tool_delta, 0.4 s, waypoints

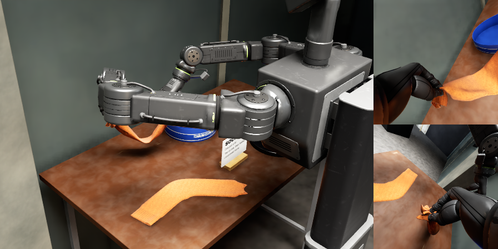R -40 750 1315, 0 100 0, -75 0 -67, 0, tips 13 30 105, 18 43 106, 1 43 106, -11 38 102, -24 40 91. L -236 750 1290, 0 100 0, 35 0 -94, 0, tips 13 -31 105, 18 -42 106, 3 -40 106, -11 -38 103, -23 -40 91. Base. Camera 952, 1 52 85, 100 -1 0

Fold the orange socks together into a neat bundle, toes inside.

R544497504500500489499t505539478i496476487m503490494r500501500l500500500 L518558504500500499500t504462477i496521489m502512492r500500500l500500500 B500500500
